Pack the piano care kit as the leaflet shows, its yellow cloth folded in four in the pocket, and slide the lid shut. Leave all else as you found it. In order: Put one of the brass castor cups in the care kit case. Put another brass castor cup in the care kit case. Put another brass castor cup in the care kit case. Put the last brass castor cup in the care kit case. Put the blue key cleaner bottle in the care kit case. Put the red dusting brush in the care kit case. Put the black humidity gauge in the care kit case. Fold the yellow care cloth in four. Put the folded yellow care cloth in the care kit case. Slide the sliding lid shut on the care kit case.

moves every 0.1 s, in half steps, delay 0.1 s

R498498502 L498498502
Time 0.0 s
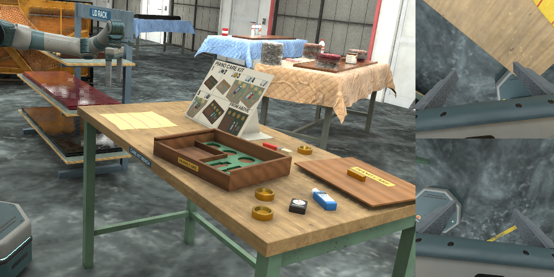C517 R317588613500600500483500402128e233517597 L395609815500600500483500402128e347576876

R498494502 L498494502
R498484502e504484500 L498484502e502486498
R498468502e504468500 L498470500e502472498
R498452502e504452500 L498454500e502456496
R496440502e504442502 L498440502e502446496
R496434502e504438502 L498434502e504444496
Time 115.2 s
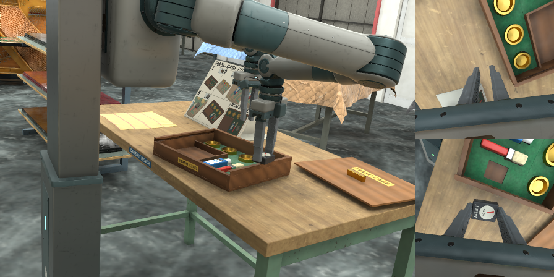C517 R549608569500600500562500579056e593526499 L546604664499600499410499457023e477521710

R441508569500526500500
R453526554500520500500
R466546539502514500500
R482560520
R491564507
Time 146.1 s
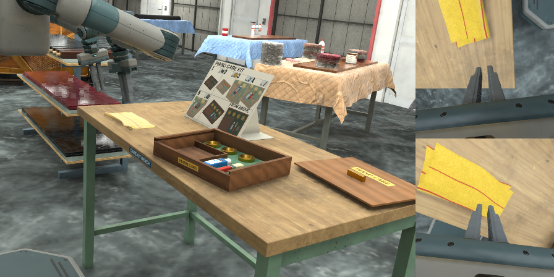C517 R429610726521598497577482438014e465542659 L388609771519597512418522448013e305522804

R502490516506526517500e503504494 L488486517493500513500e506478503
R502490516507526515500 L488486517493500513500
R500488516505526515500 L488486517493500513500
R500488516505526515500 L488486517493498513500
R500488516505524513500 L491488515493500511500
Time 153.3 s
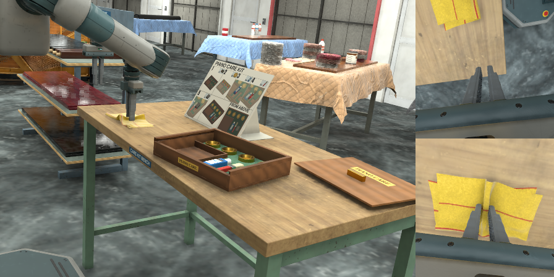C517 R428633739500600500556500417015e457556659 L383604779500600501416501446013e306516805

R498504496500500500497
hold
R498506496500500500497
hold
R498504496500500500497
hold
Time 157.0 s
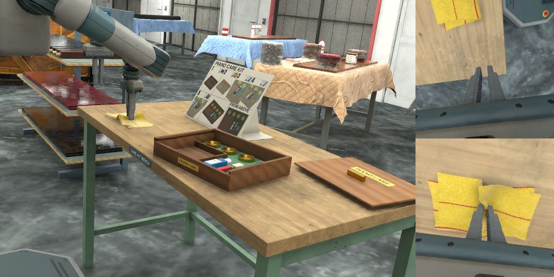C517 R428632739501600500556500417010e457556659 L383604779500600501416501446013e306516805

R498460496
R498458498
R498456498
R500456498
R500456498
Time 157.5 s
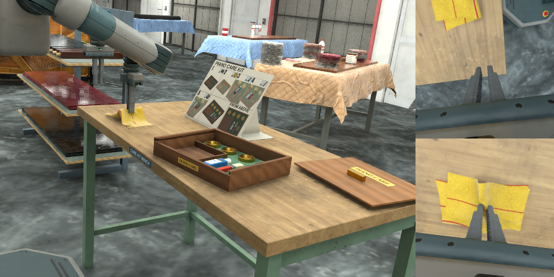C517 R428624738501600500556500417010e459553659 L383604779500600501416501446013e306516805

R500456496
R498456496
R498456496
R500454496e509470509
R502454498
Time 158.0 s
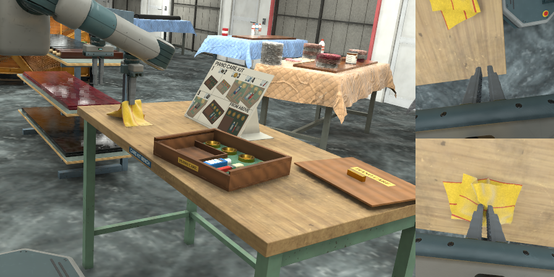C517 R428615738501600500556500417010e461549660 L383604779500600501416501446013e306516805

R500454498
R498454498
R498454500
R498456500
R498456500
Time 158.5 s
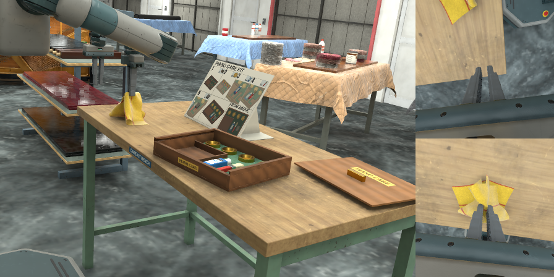C517 R428605739501600500556500417010e463543661 L383604779500600501416501446013e306516805

R498456498
R498458498
R500462496
R500466496
R500472496
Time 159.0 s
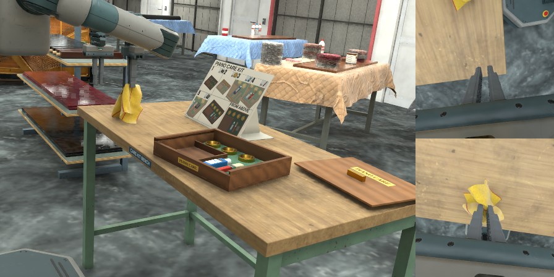C517 R428596739501600500556500417010e464538662 L383604779500600501416501446013e306516805

R500482498
hold
hold
hold
R498498496
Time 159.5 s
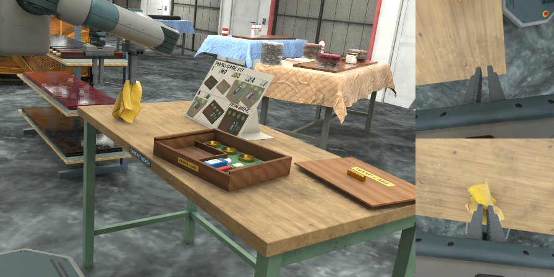C517 R428593739501600500556500417010e464537663 L383604779500600501416501446013e306516805

hold
hold
hold
hold
R496490496
R495482493
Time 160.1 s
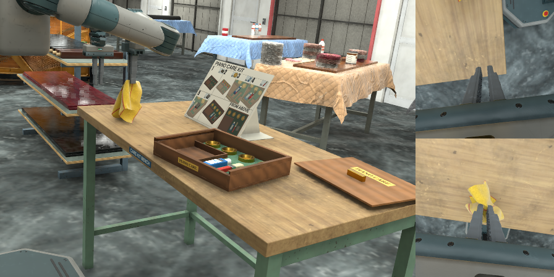C517 R428593739501600500556500417010e464537663 L383604779500600501416501446013e306516805

R491472491e508468505
R487464489e512452505
R485458487e512450505
R483452484500500502500e508460505
R481452484e508456505
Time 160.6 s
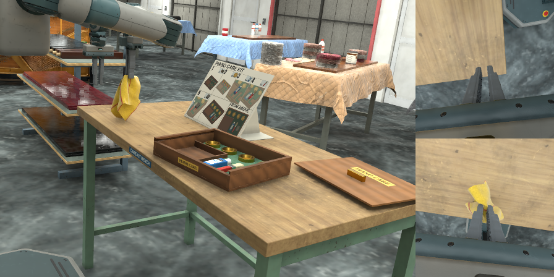C517 R426586737501600500556500417010e466530663 L383604779500600501416501446013e306516805

R483450484e510446503
R483454484e505450507
R483458486e504462504
R483464488
R487472491
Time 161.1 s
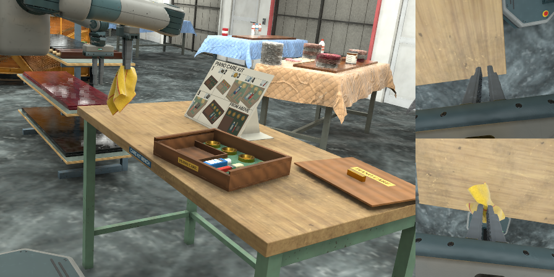C517 R422577735500600500556500417010e468520664 L383604779500600501416501446013e306516805

hold
R496492496
R498496496
hold
hold
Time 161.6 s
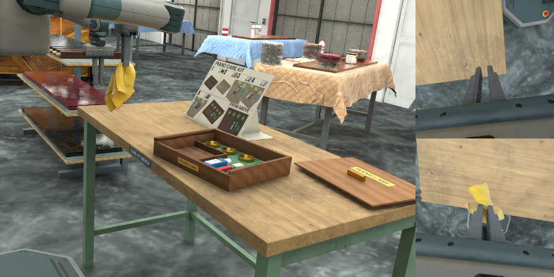C517 R421574734500600500556500417010e468518664 L383604779500600501416501446013e306516805

hold
hold
hold
hold
hold
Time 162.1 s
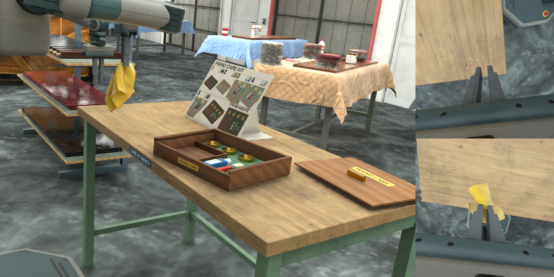C517 R421574734500600500556500417010e468518664 L383604779500600501416501446013e306516805

hold
hold
hold
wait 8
R501504494
R503510490
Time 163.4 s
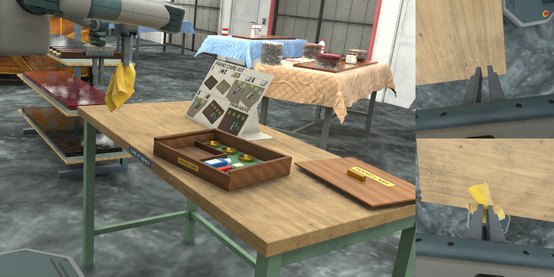C517 R421574734500600500556500417010e468518664 L383604779500600501416501446013e306516805

R507520487
R511524485
R514530481
R516534481
R518538482
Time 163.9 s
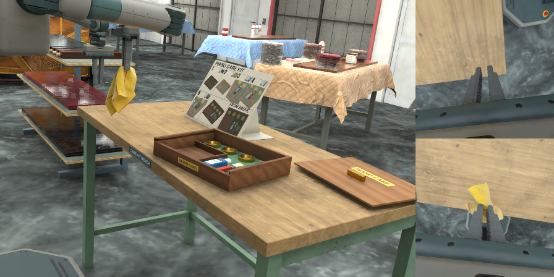C517 R423578732500600500556500417010e469521662 L383604779500600501416501446013e306516805

R521540486
R523540492
R526538496
R530536503
R532534505
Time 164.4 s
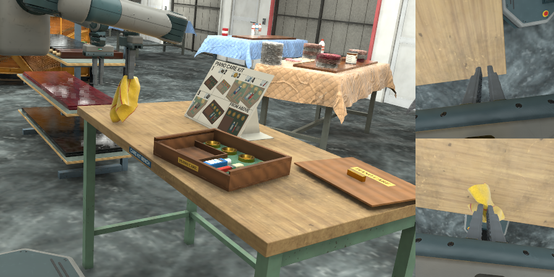C517 R428587730500600500556500417010e471526657 L383604779500600501416501446013e306516805

R533534507
R535534507
R535534509
R533534509
R533534511
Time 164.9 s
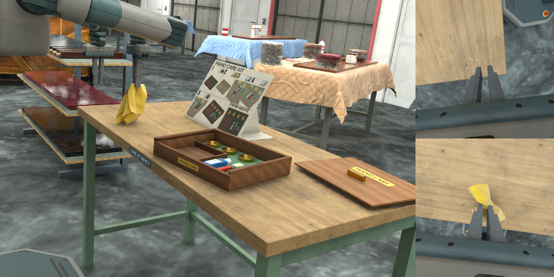C517 R435595732500600500556500417010e472530655 L383604779500600501416501446013e306516805

R535534511
R535534511
R533532509
R533530509
R535530511
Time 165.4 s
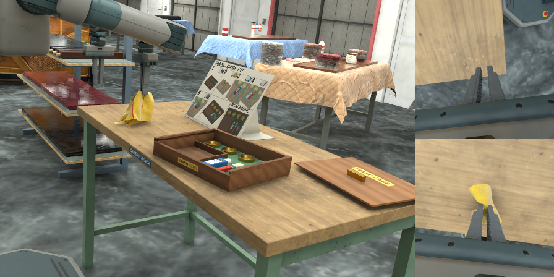C517 R443603735500600500556500417010e471534655 L383604779500600501416501446013e306516805

R537530514
R537530516
R537530516
R535530515e491502513
R537528516e489504515
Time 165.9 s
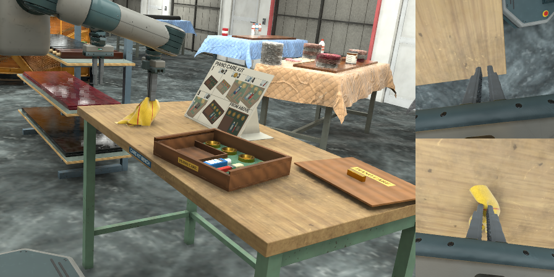C517 R450609738500600500556500417010e469536656 L383604779500600501416501446013e306516805

R537526516
R537528516
R537528516
R539528516
R539528516
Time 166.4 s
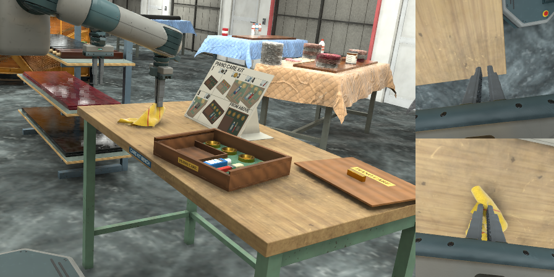C517 R459617743500600500556500417010e467538658 L383604779500600501416501446013e306516805

R537528516
R537528516
R537526518
R537522518
R536518520
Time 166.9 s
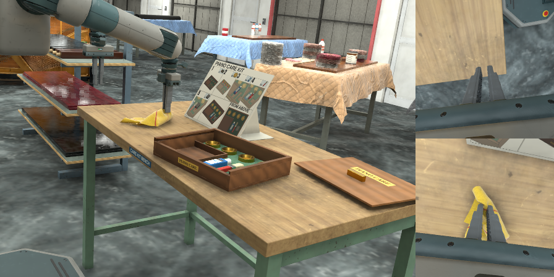C517 R467623747500600500556500417010e463540663 L383604779500600501416501446013e306516805

R538516520
R534516519
R531514517
R523510512
R517506508
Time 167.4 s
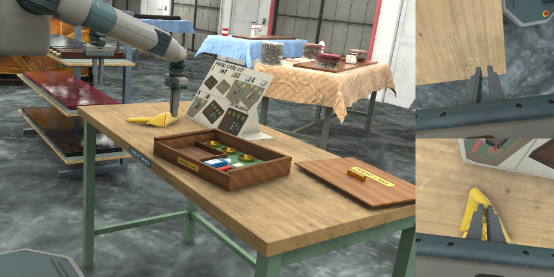C517 R474627751499600500556500417010e456541670 L383604779500600501416501446013e306516805

R510504501
hold
hold
hold
hold
hold
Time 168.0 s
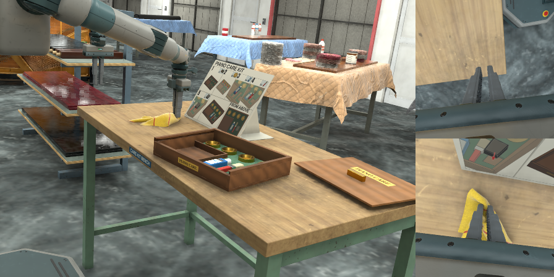C517 R477629753500600500556500417010e453541673 L383604779500600501416501446013e306516805

R498496496
hold
hold
R498496496500500500514
R498496496500500500512
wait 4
R496482496 L505498494500500500540
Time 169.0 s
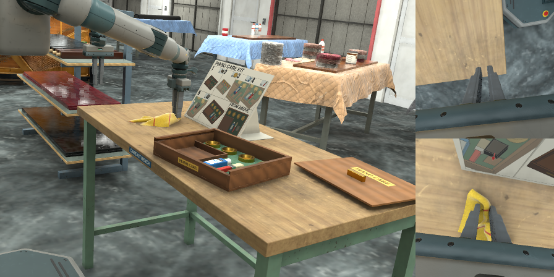C517 R477629753500600500556500417022e453540673 L383604779500600501416501446013e306516805

R496466496 L511496493500500500540
R496446496 L519496492500500500530
R499438494500498500500e521468492 L525494492
R497440488500490500500e528466485 L531494489
R494450475500480500500 L535494487
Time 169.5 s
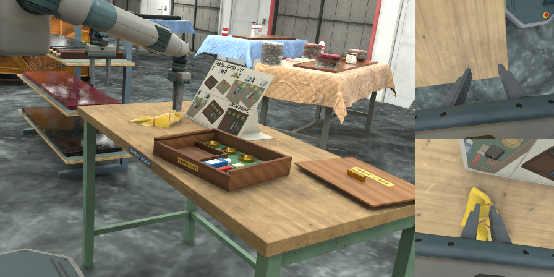C517 R477620753500600500556500417022e457537671 L387604778500600501416500446060e309516806

R493462469500470500500 L539494488
R491472463500464502500 L541494488
R492480461500460502500 L541494488
R490482459500460502500 L539494488
R490484461500460500500 L539494490
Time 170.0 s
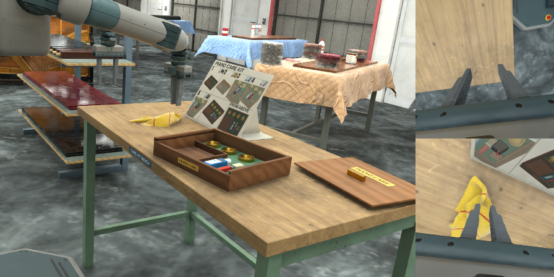C517 R476614747500600500572500431022e465533663 L395603776500600501416500446060e317517806

R490484461500460500500 L539494488498498500500
R490484461500460500500 L539494488
R490484461500460500500 L539492488
R490482461498460502500 L539492488
R489482463498460502500 L540492486
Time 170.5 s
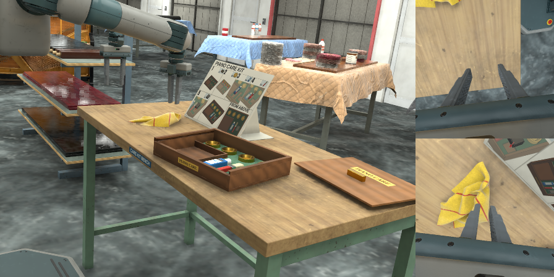C517 R474611740501600501590500456022e472532654 L403603774500600500416500445060e326518805

R489482463500460502500 L540494486e547496494
R487484463500460500500 L540494486
R489484463500460500500e519484470 L539494488
R489482463500460500500 L539492488
R491482463500460500500 L539492490
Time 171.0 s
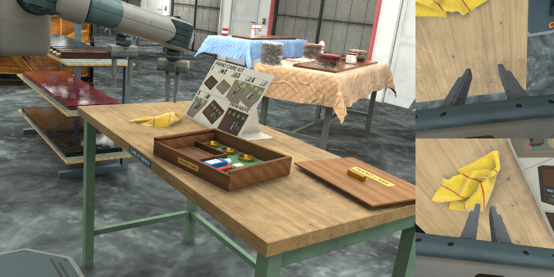C517 R472608732501600500599500485022e476530647 L412602772500600500416500445060e335517804

R489484463500460502500 L539492488
R490484461498460502500 L540492486
R490482461500460500500 L540494486
R489482463500460500500 L540494486
R489484463500460500500 L539494488
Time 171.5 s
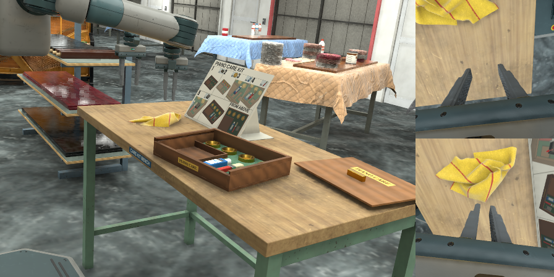C517 R470604725500600500599500515022e480527640 L421600770500600500416500445060e344518802

R489484463500460500500 L539494488
R489484463500462500500 L537494489
R491484465500466500500 L533494489
R491486469498470502500 L529496491
R494488475498476502500 L523496490
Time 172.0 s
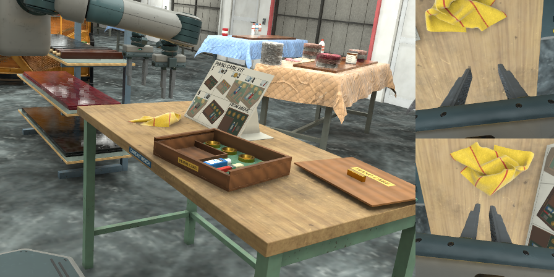C517 R468601717501600501589499545022e483525633 L430600768500600500416500445060e352518800

R496490482498480500500 L519498492
R497492488500488500500
hold
hold
hold
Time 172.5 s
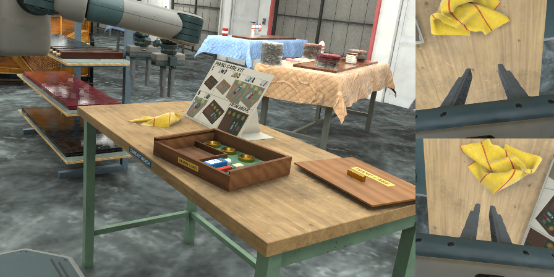C517 R467599714500600500584500555022e484524630 L433600767500600500416500445060e355518799

hold
hold
R500500500
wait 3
R499500494500502500529 L499498494500494500510
R497502492500504500500 L499500488500488500500
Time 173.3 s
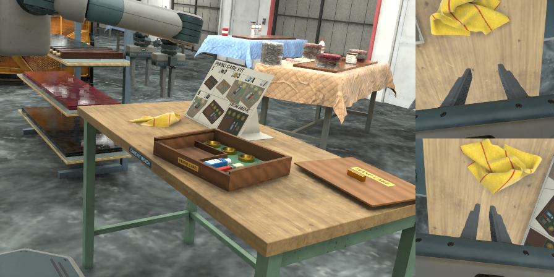C517 R467599714500600500584500554022e484524631 L433600767500600500416500445060e355518799

R497502486500508500500 L498502482500480500500
R498502482500510500500 L496504480500476500500
R498504478500512500500e503502486 L494506475500470500500
R498506476500514500500e503502486 L495508471500464500500
R496506476500514500500e504504482 L495508467500460500500
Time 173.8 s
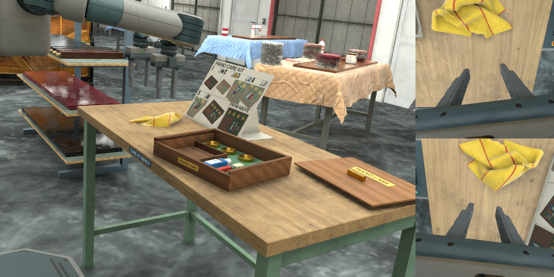C517 R467600711500600500587500549051e485525628 L432601763500600500427500432070e356519798

R496506474500514500500e504506482 L495510467500458500500
R496504474500516500500 L495508467500460500500
R496504474500516500500 L495508467500460500500e513510493
R498504474500516500500 L495508467500460500500e513510493
R498504474500516500500 L495508467500458500500e513510493
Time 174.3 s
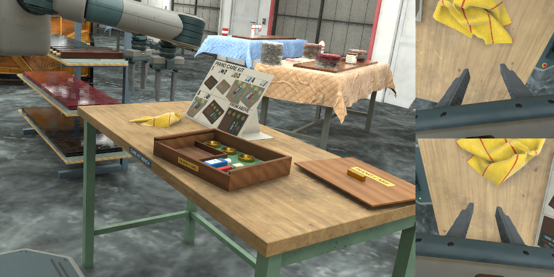C517 R467602706500600500592500539051e486525624 L432603757500600500448500414070e358522797

R498506476500516500500 L495508467500458500500e513512493
R496506476500516500500 L495508469500458500500
R496504476500514500500 L493508469500460500500
R496504476500514500500 L493508467500460500500
R496504476500516500500 L493508467500460500500
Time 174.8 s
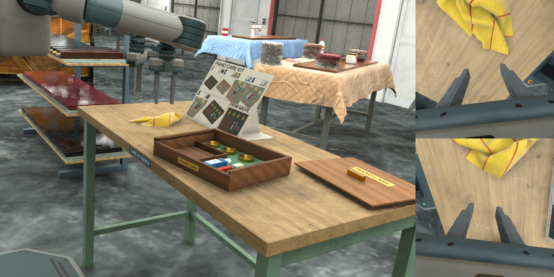C517 R467603701500600500596500527051e487527619 L431605750500600500480500402070e360524796

R496504476500516500500 L493508467500460500500
R498504474500516500500 L493508469500458500500
R496504474500516500500 L495508469500458500500
R496506474500516500500 L495508469500458500500
R496506476500516500500 L493508467500460500500
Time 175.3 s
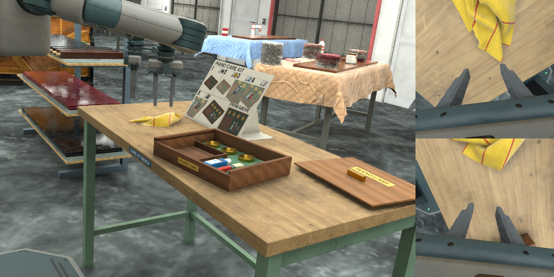C517 R466605696500600500599500517051e487528614 L430607744500600500509500400070e362528794

R496506476500514500500 L493508467500460500500
R496504478500514500500 L493508469500462500500
R496504480500514500500 L494508473500464500500e511512491
R496504482498512500500 L496506476500468500500
R498502484498510500500 L496504480500474500500
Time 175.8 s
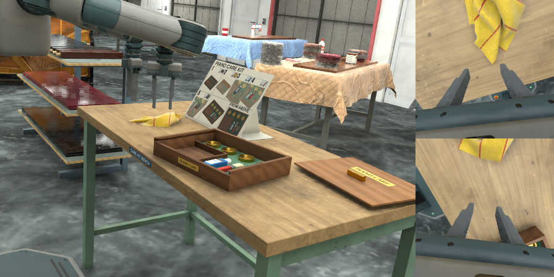C517 R466606691500600500600500505051e488530609 L429609737500600500540500408070e364531792

R499502488500508500500 L496504484500480500500
R499500492
R498498496500502500500
hold
hold
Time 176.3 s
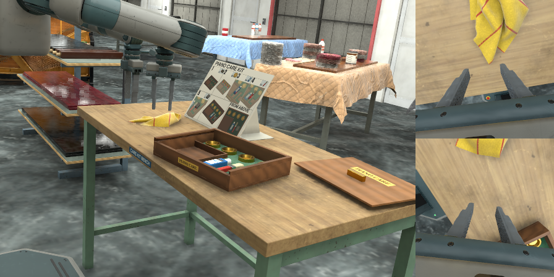C517 R466607689500600500600500500051e488530607 L428610735500600500550500413070e365533791

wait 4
L496498500
hold
hold
hold
L500508496500500498493
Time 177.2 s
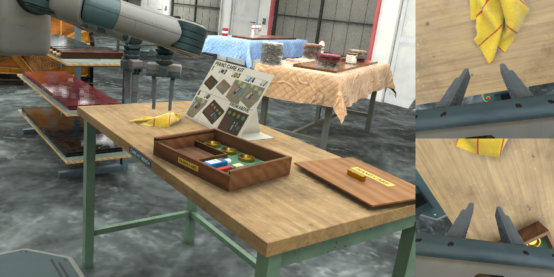C517 R466607689500600500600500500051e488530608 L428610735500600500550500413070e365533791

L505520494
L509536489500500500493
L513544487
L513552485500500500493
L511556487
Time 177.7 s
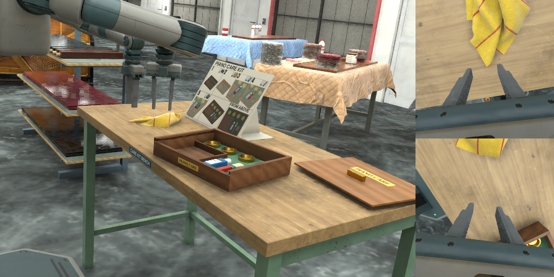C517 R466607689500600500600500500051e488530608 L430617733500600500550500413050e367536789

L507560491500500498494
L502560496e503530486
L500550498
L498538498
L498522496
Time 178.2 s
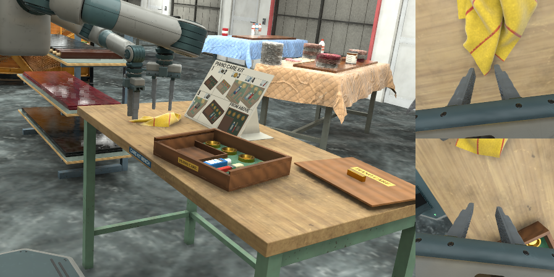C517 R466607689500600500600500500051e488530608 L432629732500600500550500413044e368543786

L498510498
hold
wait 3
L498500500
L498502498
L498504498
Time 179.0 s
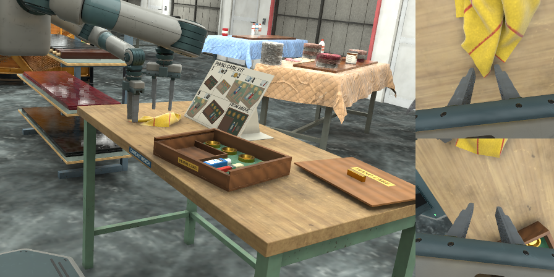C517 R466607689500600500600500500051e488530608 L432631732501600500550500413044e368545785

L498504498
L498504500
hold
hold
hold
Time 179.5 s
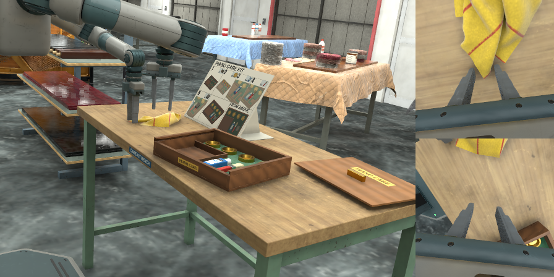C517 R466607689500600500600500500051e488530608 L432632732501600500550500413044e368545785

L498500500500500500497
L498500498500500500497
L498498498500500500497
hold
L498498500500500500497
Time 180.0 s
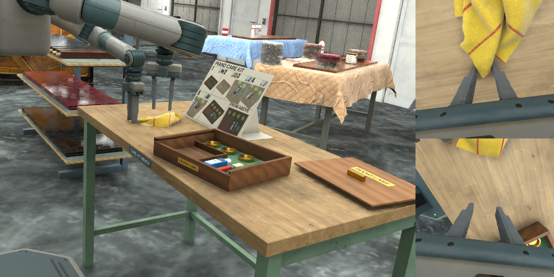C517 R466607689500600500600500500051e488530608 L431633732501600500550500413038e368546785

hold
L498500500500498500497
hold
L498502500500500500497
hold
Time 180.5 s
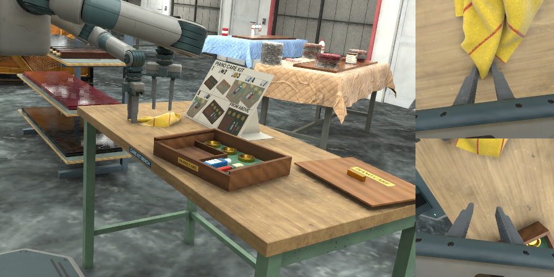C517 R466607689500600500600500500051e488530608 L431633732500600500550500414032e368546785

L498504498500500500497
L498504498
L498504498500500500497
hold
L500502498500500500497
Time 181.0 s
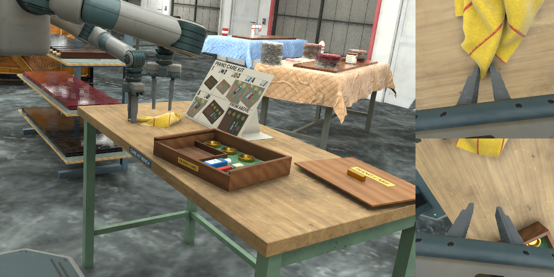C517 R466606689500600500600500500051e488530608 L431633732500600500550500413024e368546785

hold
L500502500500500500497
L500502500500500498497
L498502500500500500497
hold
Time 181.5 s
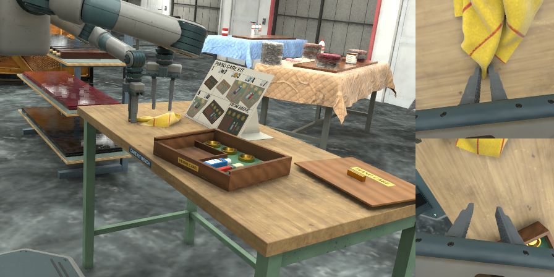C517 R466607689500600500600500500051e488530608 L432633732500600500550500413015e368546785

L498502500500500500497
hold
L498502500500500500497
hold
L498502500500500500497
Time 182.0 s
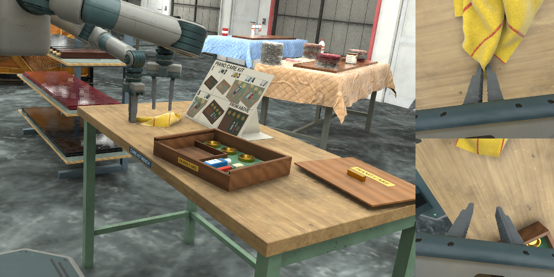C517 R466607689500600500600500500051e488530608 L432633732500600500550500413009e368546785

hold
L498502500500500500497
hold
hold
L498502500500500500506
hold
